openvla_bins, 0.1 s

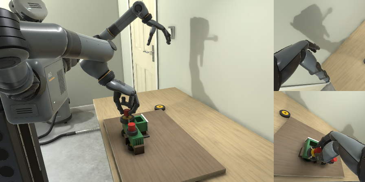R -40 75 749, 5 95 30, 100 -4 -2, 16, tips 17 30 123, 25 65 125, 6 61 123, -14 42 57. L 126 -281 1131, 5 95 32, -100 7 -5, 96, tips 17 13 122, 29 -106 123, 6 -107 125, -18 -107 121. Camera 428, -5 -95 -32

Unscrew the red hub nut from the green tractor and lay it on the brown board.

128 128 128 126 96 118 3 128 128 128 128 128 128 128 128 128 128 128 128 128 128 128 128 128 128 255 128 128 128 128 128 128 128 128 128 128 128 128
